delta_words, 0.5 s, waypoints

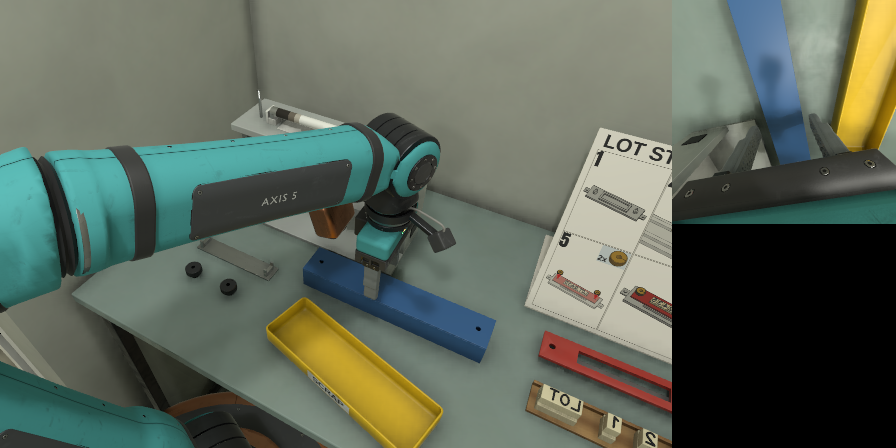R 82 553 463, 1 100 0, -48 0 -88, 68. Camera 627, 1 69 72, 100 -2 0

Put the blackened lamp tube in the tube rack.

R left 42 up 110 away 31 tipaway 0 close 10
